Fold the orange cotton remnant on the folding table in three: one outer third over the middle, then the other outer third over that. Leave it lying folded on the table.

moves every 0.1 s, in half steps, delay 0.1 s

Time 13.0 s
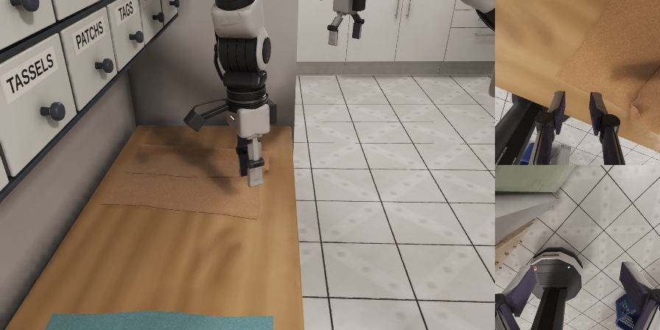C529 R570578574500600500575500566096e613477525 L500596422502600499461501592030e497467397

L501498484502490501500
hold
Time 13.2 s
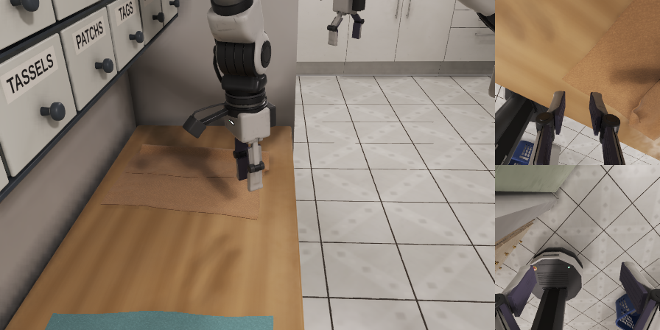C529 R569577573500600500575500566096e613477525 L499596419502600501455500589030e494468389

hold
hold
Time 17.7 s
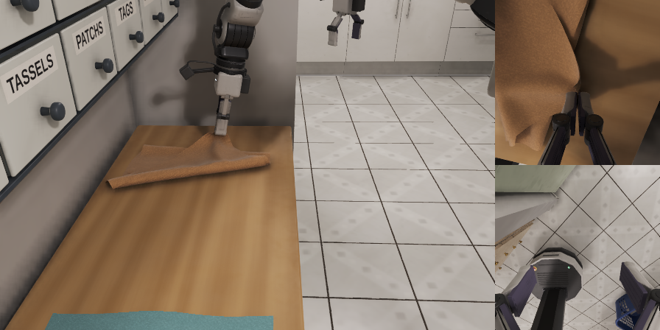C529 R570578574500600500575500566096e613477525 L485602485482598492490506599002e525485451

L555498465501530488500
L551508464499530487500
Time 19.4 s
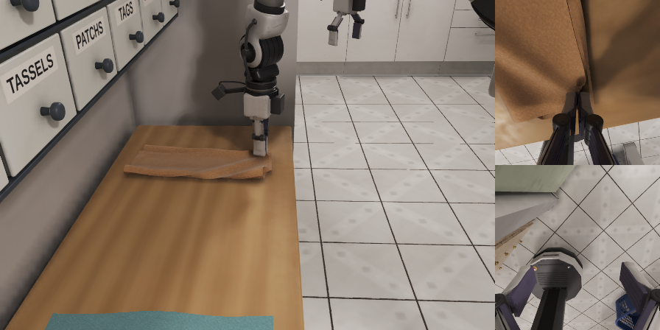C529 R570578574500600500575500566096e613477525 L506608470499600500536500593002e526480449

hold
hold
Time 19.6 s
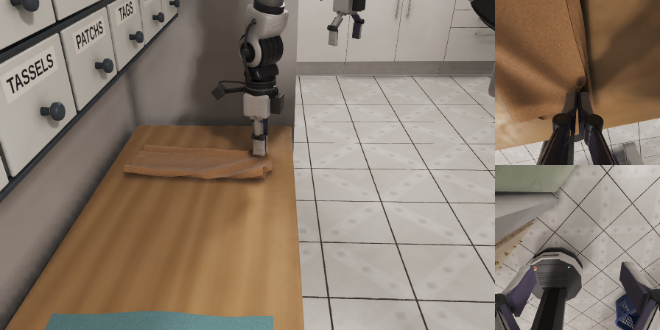C529 R570578574500600500575500566096e613477525 L506608470499600500536500593002e526480449

hold
L505496503500500500522
L513496513
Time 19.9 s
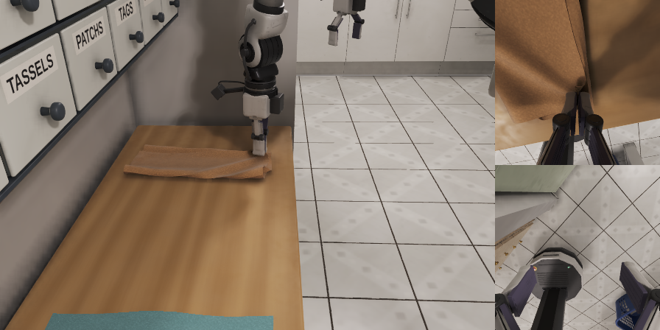C529 R570578574500600500575500566096e613477525 L506608470499600500536500593002e525480449

L525494534
L537490549500502500521
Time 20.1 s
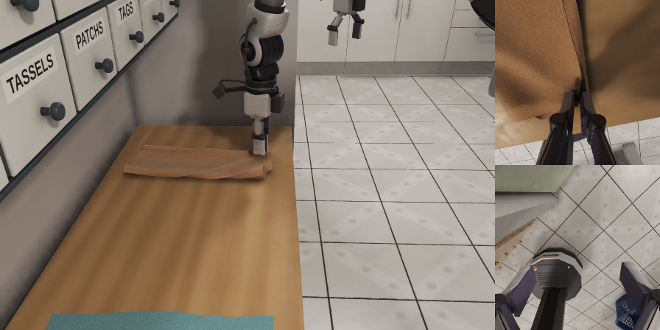C529 R570578574500600500575500566096e613477525 L506608472499600500536500593016e527480450

L536460543
L524428528501500498533
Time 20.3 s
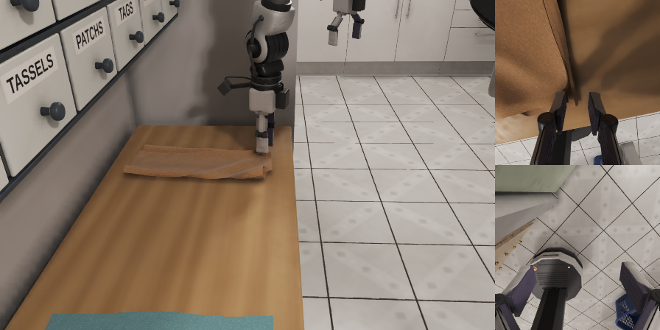C529 R570578574500600500575500566096e613477525 L510607476499600500537501593035e532480453

L512404511
L504396501501500498540
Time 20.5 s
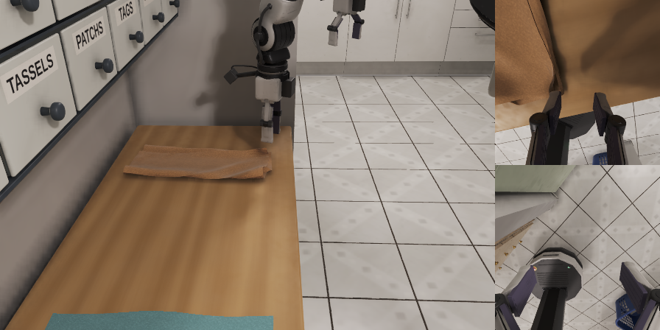C529 R570578574500600500575500566096e613477525 L512601480499600500537501593048e537475454

L499402497500500500527
L499418497
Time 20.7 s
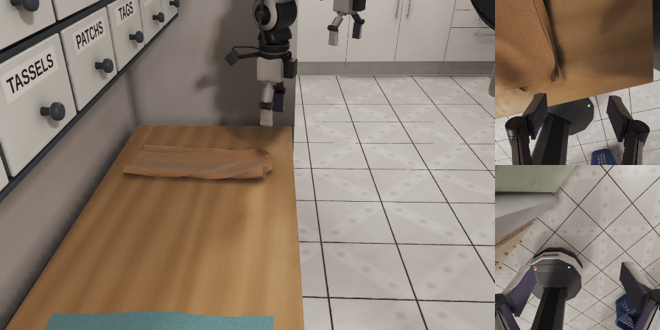C529 R570578574500600500575500566096e613477525 L513590481499600500537500593080e541467452

L499452497
L501480498
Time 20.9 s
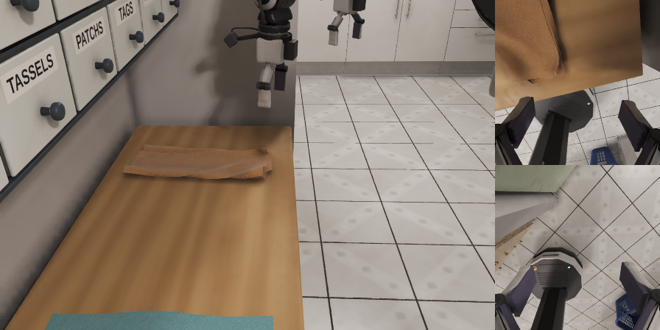C529 R570578574500600500575500566096e613477525 L513582481498600500536500593096e544461449

hold
R499498497
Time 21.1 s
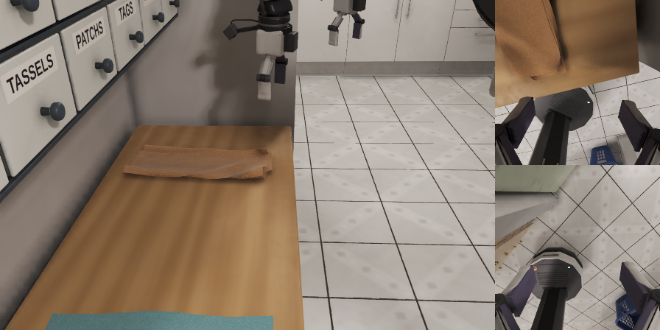C529 R570578574500600500575500566096e613477525 L513579481499600500536500593096e545459448

hold
hold
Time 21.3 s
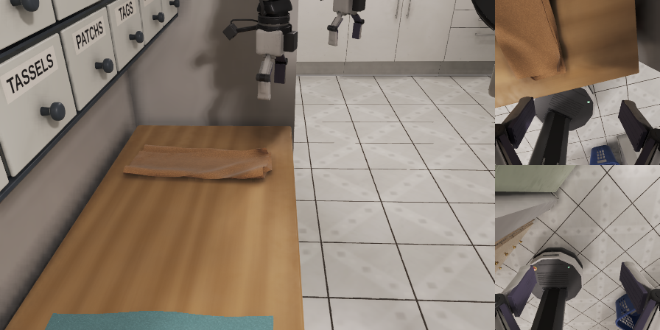C529 R570578574500600500575500566096e613477525 L513579481499600500536501593096e545459448

hold
L501498496
hold
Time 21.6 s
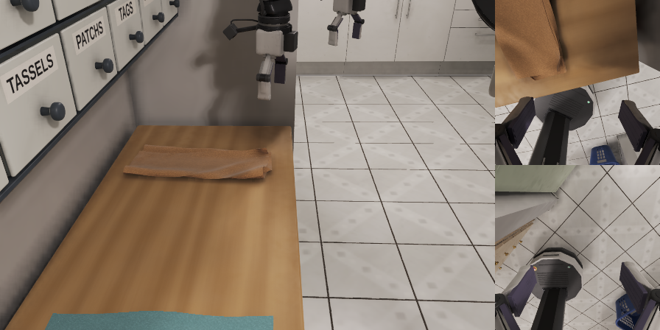C529 R570578574500600500575500566096e612477525 L513579481499600500536501593096e545459448

hold
hold
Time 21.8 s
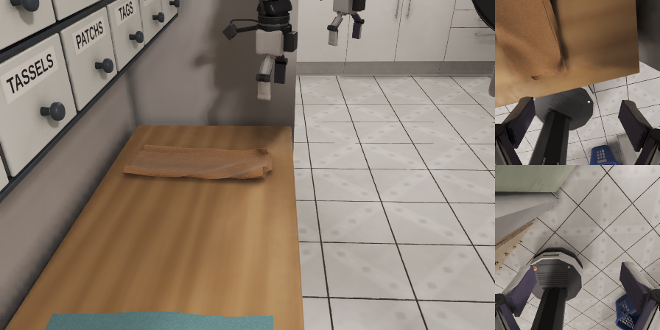C529 R570578574500600500575500566096e612477525 L513579480499600500536501593096e545459448

hold
hold
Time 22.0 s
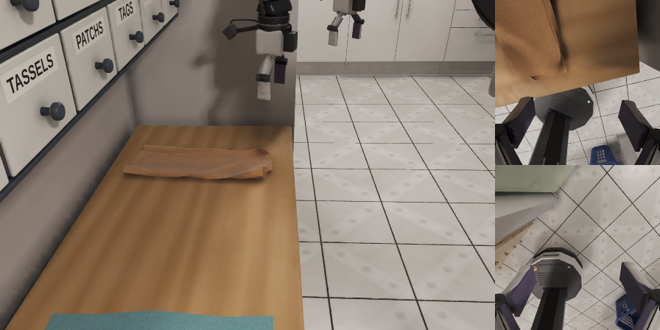C529 R570578574500600500575500566096e612477525 L513579480499600500536501593096e545459448

hold
hold
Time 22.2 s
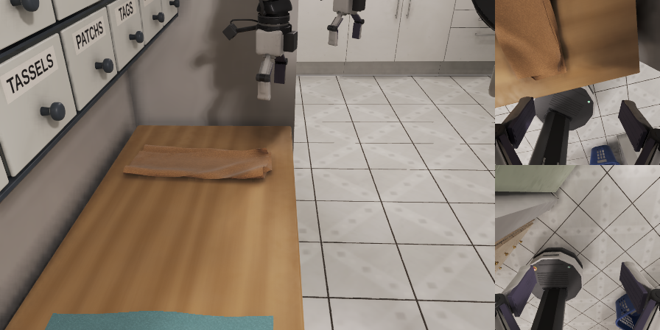C529 R570578574500600500575500566096e612477525 L513579480499600500536501593096e545459448

hold
hold
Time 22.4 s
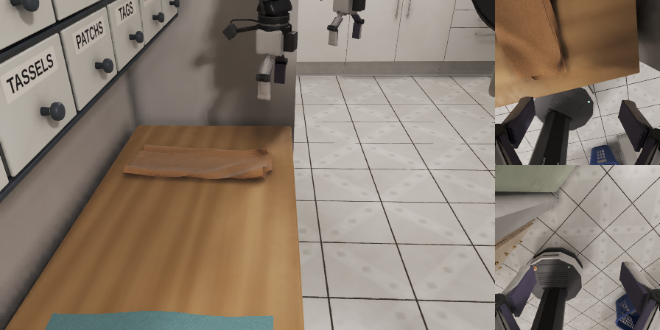C529 R570578574500600500575500566096e612477525 L513579480499600500536501593096e545459448

done
